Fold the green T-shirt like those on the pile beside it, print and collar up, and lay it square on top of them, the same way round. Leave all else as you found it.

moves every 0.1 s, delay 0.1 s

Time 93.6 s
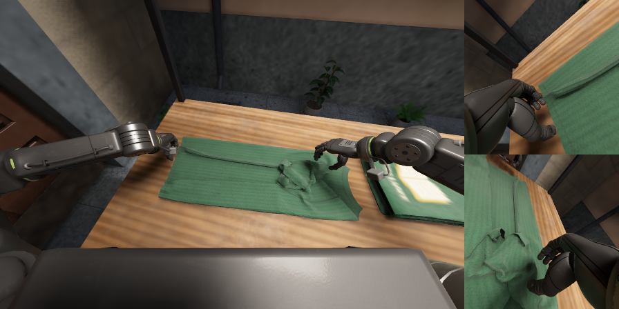C556 R575605315500600500434500575037t513515604i517564605m503564605r490565602l477566592e630549235 L445614330500600495497495400037t512485604i518436605m503436605r490435602l477434592e380558270 E500556

B484493545
B480491557
B477489566
B475488572
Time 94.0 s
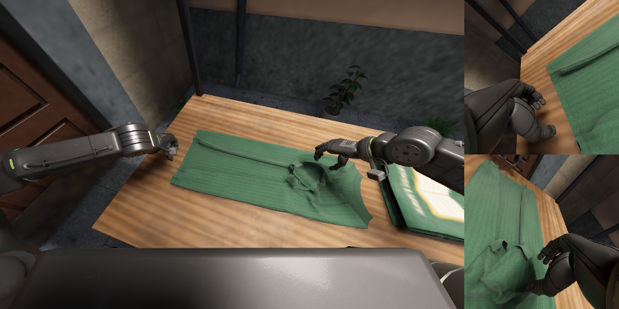C556 R575605315500600500434500575037t513515604i517564605m503564605r490565602l477566592e630549234 L445614329500600495497495400037t512485604i518436605m503436605r490435602l477434592e380558273 E500556

B474488575
B475488573
L500499499 B477489567
B480491558
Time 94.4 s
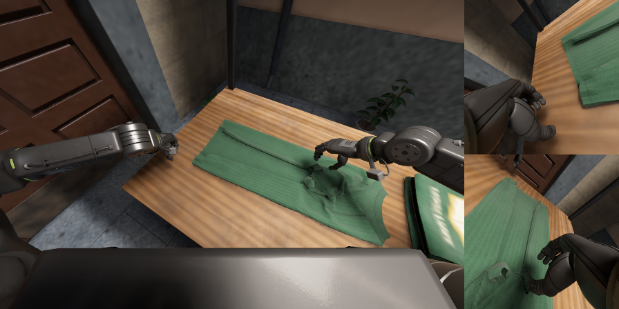C556 R575605315500600500434500575037t513515604i517564605m503564605r490565602l477566592e630549234 L445614330500600495497495400037t512485604i518436605m503436605r490435602l477434592e381558274 E500556

B484493546
B489495531
B494498515
hold
